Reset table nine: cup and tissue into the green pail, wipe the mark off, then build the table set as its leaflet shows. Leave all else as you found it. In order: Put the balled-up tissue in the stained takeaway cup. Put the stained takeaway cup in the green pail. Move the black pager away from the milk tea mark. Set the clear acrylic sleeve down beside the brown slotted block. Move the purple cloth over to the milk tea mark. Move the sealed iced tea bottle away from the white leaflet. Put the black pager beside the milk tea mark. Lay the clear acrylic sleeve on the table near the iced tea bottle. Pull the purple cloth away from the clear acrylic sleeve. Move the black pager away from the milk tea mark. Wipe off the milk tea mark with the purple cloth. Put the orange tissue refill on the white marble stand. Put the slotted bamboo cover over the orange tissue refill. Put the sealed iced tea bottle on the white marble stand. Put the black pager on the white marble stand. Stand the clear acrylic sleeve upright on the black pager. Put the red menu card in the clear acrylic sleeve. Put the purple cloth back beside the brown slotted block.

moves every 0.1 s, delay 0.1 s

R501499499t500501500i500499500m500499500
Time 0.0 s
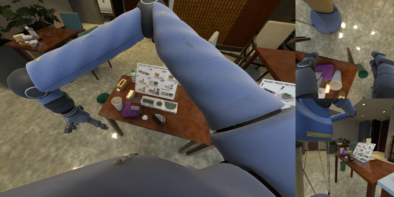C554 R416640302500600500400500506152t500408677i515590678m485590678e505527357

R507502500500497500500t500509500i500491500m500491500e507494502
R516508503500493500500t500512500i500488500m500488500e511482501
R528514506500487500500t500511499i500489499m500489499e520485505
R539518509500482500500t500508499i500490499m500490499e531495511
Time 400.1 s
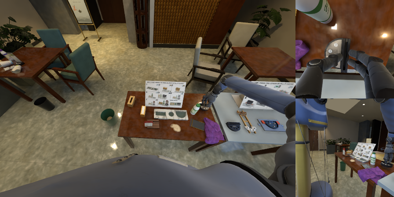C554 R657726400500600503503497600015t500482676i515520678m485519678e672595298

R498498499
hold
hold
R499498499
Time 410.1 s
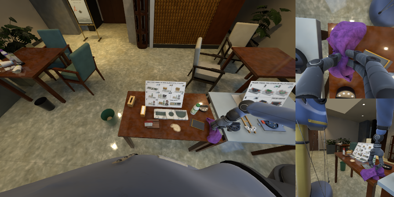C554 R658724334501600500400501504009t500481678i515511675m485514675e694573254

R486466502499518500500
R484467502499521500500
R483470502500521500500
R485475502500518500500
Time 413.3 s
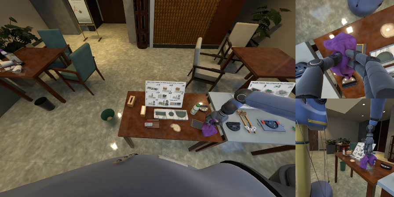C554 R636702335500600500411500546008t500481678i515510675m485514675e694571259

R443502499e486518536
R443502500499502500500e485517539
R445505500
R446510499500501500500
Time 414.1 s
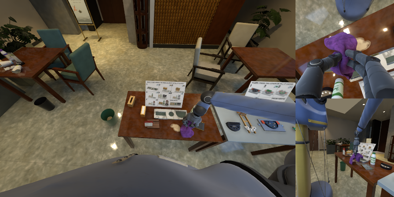C554 R589713335500600499413501550008t500481678i515510675m485514675e679591290

R484534498e487520509
R487531499e490518504
R491525499
R496520498
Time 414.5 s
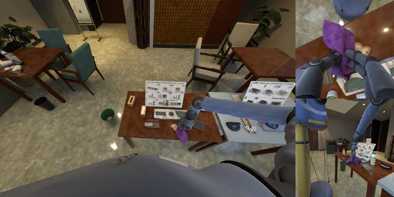C554 R581728335500600498413501550008t500481678i515510675m485514675e672601295

R497517499
R498515499
R499510499
hold
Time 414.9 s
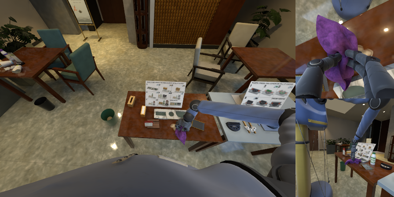C554 R580736335500600499413501550008t500481677i515510674m485514675e670605295

hold
R499506499
R493506498
R482505497
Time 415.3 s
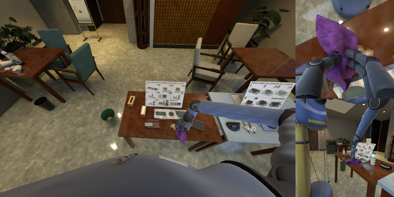C553 R580736336501600499413501550008t500481677i515510674m485514675e670606296

R470505496
R461504495e479515519
R464504495
R476504496
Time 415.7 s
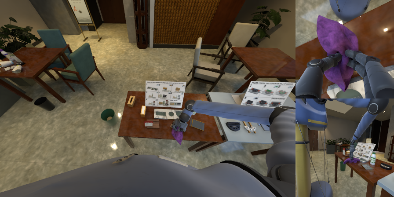C554 R570736335501600499414501550008t500481677i515510674m485513675e664610302

R496504497
R515504499
R531504501
R542504502m500486495
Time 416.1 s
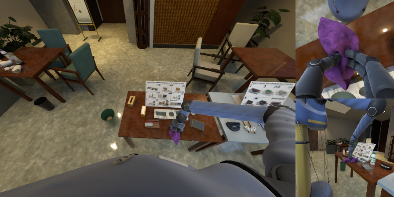C554 R566736334501600499413501550008t500482677i515510674m485514675e663611303

R539504502
R528504501e515488485
R509504502
R489504503
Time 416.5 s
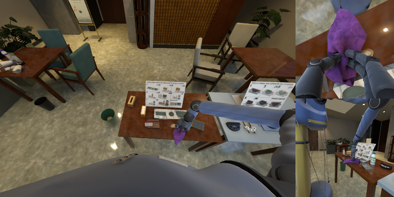C553 R581736336500600499414500550008t500482677i515510674m485514675e671605295

R472504504
R458504506
R452504506
R455504505
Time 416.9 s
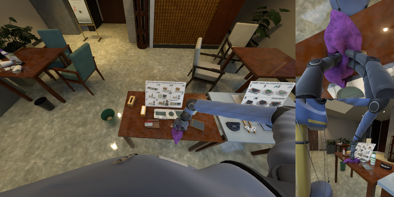C554 R575736337500600499414501550008t500481677i515510674m485514675e665609302

R467504503e478511519
R483504502
R502504501
R521504501
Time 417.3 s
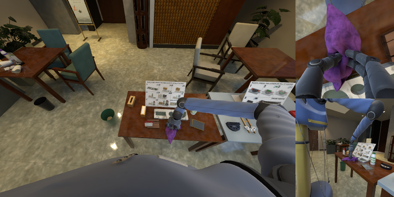C554 R559736340501600499414501550008t500481677i515510674m485514675e656613310

R536504502
R545504503
R545504502
R538504501
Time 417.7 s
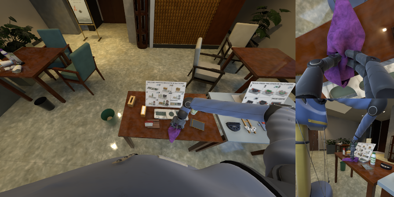C554 R570736341500600499413501550008t500482677i515510674m485514675e664609303

R522504501
R501504501e499499502
R481504503
R465504505
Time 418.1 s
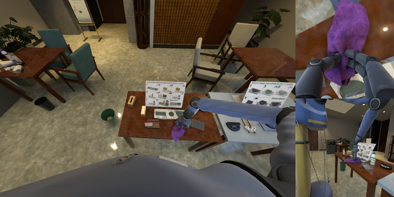C553 R581736343500600499414501550008t500481677i515510674m485514675e668605299

R456504505
R453504504
R461504503e475513522
R474504502
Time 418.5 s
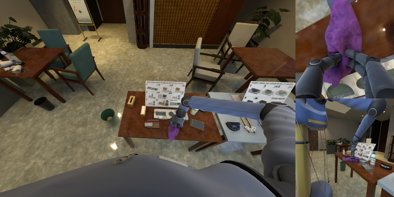C554 R567736345501600499414501550008t500481677i515510674m485514675e658611309

R493504501
R513504499
R530504499
R542504500
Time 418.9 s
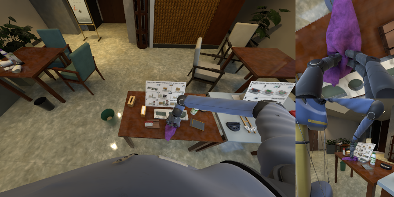C554 R560736346501600499414501550008t500482677i515510674m485514675e656612311

R540504500
R530504499
R512504498
R491504497
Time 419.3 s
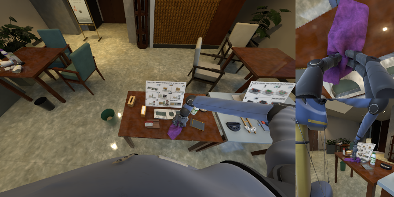C554 R575736347500600499414500550008t500482677i515510674m485514675e665607303

R473504495e485509514
R458504492e477514521
R452504492
R452504491
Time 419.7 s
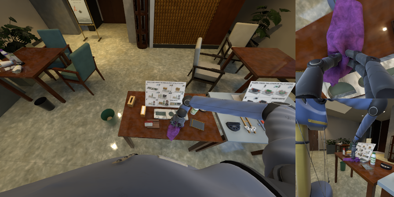C554 R567736345500600499414501550008t500481677i515510674m485514675e659610308

R458504492
R468504494
R480504495
R490504496
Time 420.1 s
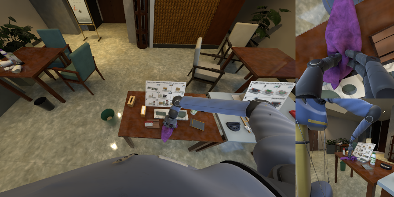C554 R552736343501600499414501550008t500481677i515510674m485514675e649616316

hold
hold
hold
R509504499
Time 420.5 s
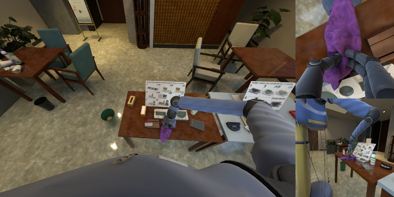C554 R548736342501600499414501550008t500481677i515510674m485514675e647617317

R521504500e517492487
R535504501e525487481
R544504502
R549504500
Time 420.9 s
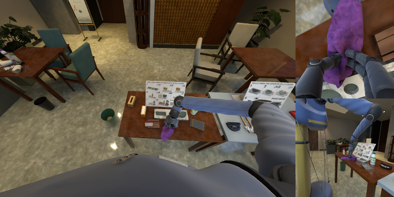C554 R557736343500600499413501550008t500482677i515510674m485514675e654614313

R549504496
R546504491
R543504489e526485471
R534504490e520487477
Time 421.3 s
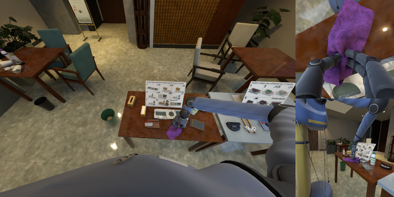C554 R576736342500600499414500550008t500482677i515510674m485514675e666607301

R524504492
R513504494
R505504496
hold
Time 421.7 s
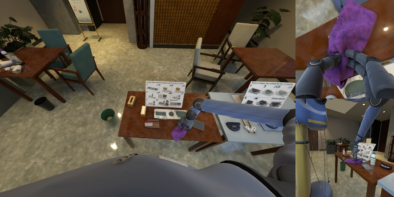C554 R586736340500600499414500550008t500482677i515510674m485514675e672603294

hold
R497504496500506499500
R492503496500513499500
R486503495499519500500
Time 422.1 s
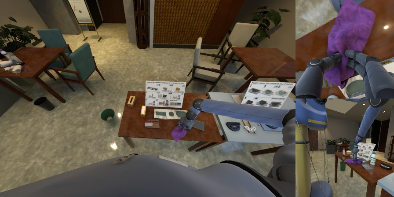C554 R586736340500600500415500553008t500482677i515510674m485514675e672603294

R480503495500524500500
R476502495500527500500m500486494
R475502494500528500500e490512507
R477502494500527500500
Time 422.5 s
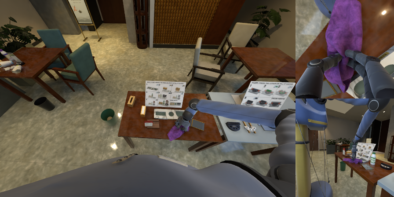C554 R578736338500600499442501581008t500482677i515509674m485514675e669608296

R480502496500524500500
R485502496500518500500
R488502497500512501500
R493502497500507501500
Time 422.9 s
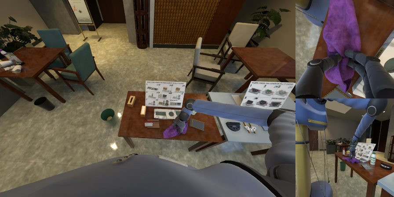C554 R571736337500600499469501595007t500482677i515509674m485514675e665612299

hold
hold
hold
Rt500490499i500519504m500513503
R498501498t500479499i500532505m500524503
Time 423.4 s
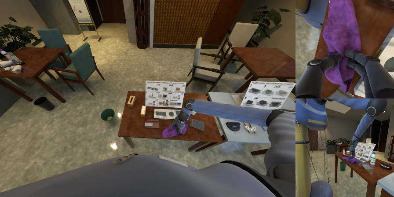C554 R570736337500600499472501596007t500482677i515509674m485514675e664613299

R499500498t500474498i500538503m500530502
R499498499t500477499i500530501m500526501
R499495499t500484499i500509500m500512500
R499491499t500495500i500498500m500499500
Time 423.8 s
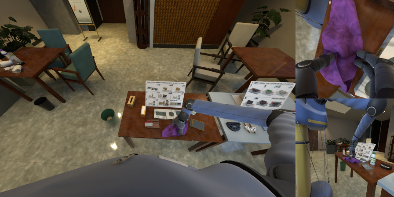C554 R570735337499600499473501596067t500456675i515547678m485545678e664613298

R500485499500500499500t500514499i500486498m500486498
R499480499t500526497i500481497m500479497
R498477500t500527495i500481496m500480496
R499475500t500496502i500501501m500503501e505485505
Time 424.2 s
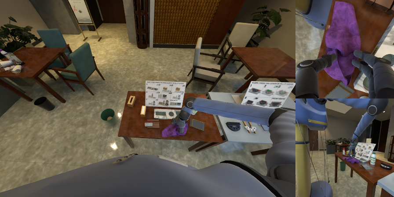C554 R570729336500600499473501596038t500471673i515532676m485530676e665611299

R499476499t500487504e505479509
R499479500e505477511
R499487499m500504501e503485507
hold
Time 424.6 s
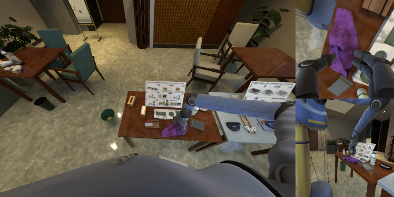C554 R570720337500600499473501596051t500463676i515536678m485536678e667603303

R499499499
hold
R497499500500499500500t500495500i500505500m500505500
R491498503500494500500t500487500i500513500m500513500
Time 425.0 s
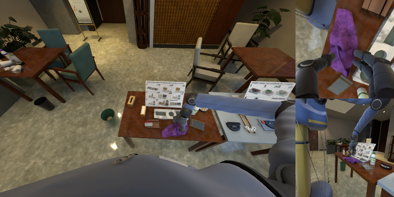C554 R570719336500600499473501596052t500462676i515536678m485537678e667601304

R485497507500487500500t500479500i500521500m500521500e492493517
R478497512500480500500t500475500i500525500m500525500e484488529
R473496515500475500500t500475500i500526500m500526500e480493530
R469496516500471500500i500519500m500519500e477499529
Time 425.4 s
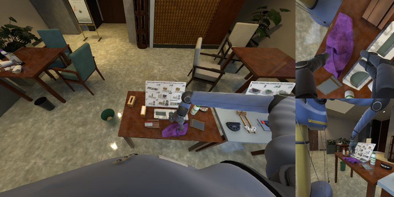C554 R564719340500600499455501589091t500442677i515556678m485556678e662599312

R467496517500469500500t500489500e473493534
R467495517500469500500e470484538
R467495518500469500500i500501500e470487534
R466496518500469500500t500500499e471494528
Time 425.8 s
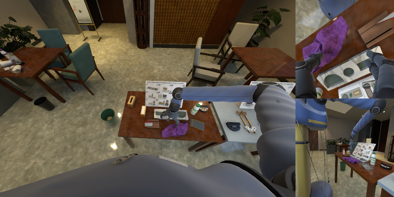C554 R549717348501600499417501555128t500424677i515574678m485574678e649596327

R467496517500469500500t500501500e471497525
R467496518500469500500e471498523
R467497518500469500500e470498522
R466498518500469501500e471495521
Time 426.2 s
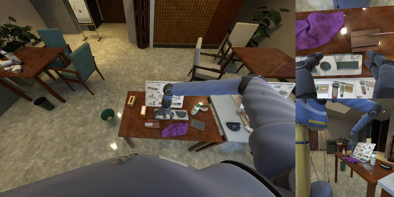C554 R535716356501600499401501510128t500424677i515574678m485574678e635594339

R466498518500469501500
R467498518501468500500
R467499517501468500500
R467500517500469500500
